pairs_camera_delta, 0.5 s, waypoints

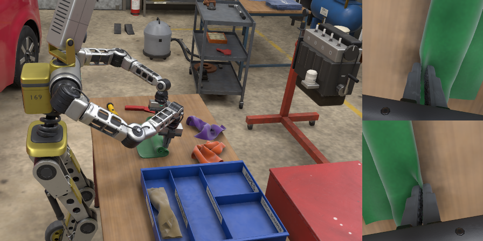R -75 117 2023, -23 79 56, 95 7 30, 4. L -125 14 2198, -17 93 33, -95 -7 -30, 7. Base. Camera 1130, 7 -87 -49

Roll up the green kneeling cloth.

R: position x=-14 y=-15 z=-15 rotation rx=+3.4 ry=+7.6 rz=-12.0 grip=-4 | L: position x=-14 y=-14 z=-12 rotation rx=+3.9 ry=+7.4 rz=-12.7 grip=-2 | base forward=+0 left=+0 turn_left=+0.0
